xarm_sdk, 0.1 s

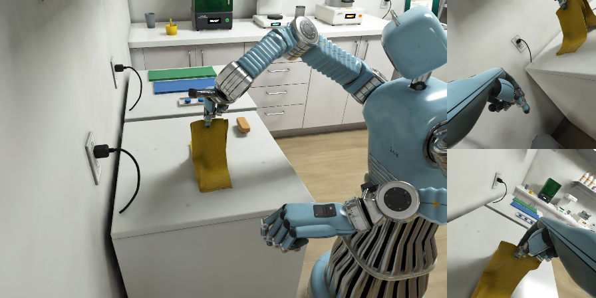R 641 -166 159, 17 0 -99, -4 -100 -1, 0, tips 17 75 127, 19 91 126, 7 70 73, -9 63 58, -22 63 51. L 549 241 64, 16 -5 -99, -92 34 -17, 8, tips 17 -66 127, 16 -112 128, 6 -70 81, -9 -63 72, -20 -61 63. Camera 766 667 600, -17 -82 -54, -98 20 0
right.set_servo_cartesian([641.0, -166.5, 158.7, -179.5, -9.9, -2.6])
right.set_gripper_position(0)
right.move_thumb(17.4, 75.4, 126.9)
right.move_index(19.0, 91.4, 126.4)
right.move_middle(6.7, 70.5, 73.4)
right.move_ring(-9.4, 63.4, 58.1)
right.move_little(-22.0, 62.9, 50.5)
left.set_servo_cartesian([549.0, 241.2, 63.9, -170.3, 0.3, -110.3])
left.set_gripper_position(64)
left.move_thumb(17.1, -66.0, 127.0)
left.move_index(16.2, -111.6, 127.6)
left.move_middle(6.4, -69.6, 81.2)
left.move_ring(-9.5, -63.2, 71.6)
left.move_little(-20.3, -60.6, 62.5)

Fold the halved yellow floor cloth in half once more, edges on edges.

right.set_servo_cartesian([640.9, -159.7, 206.3, -179.7, -9.9, -2.6])
right.move_thumb(17.5, 91.7, 120.5)
right.move_index(21.8, 74.9, 120.0)
right.move_middle(6.7, 70.5, 69.4)
right.move_ring(-10.4, 65.0, 57.3)
right.move_little(-21.4, 62.9, 50.3)
left.set_servo_cartesian([548.9, 241.2, 63.5, -170.3, 0.3, -110.4])
left.set_gripper_position(55)
left.move_thumb(16.7, -66.7, 126.9)
left.move_index(16.3, -111.7, 127.3)
left.move_middle(6.5, -68.7, 81.1)
left.move_ring(-9.6, -63.3, 71.7)
left.move_little(-19.7, -60.8, 62.2)
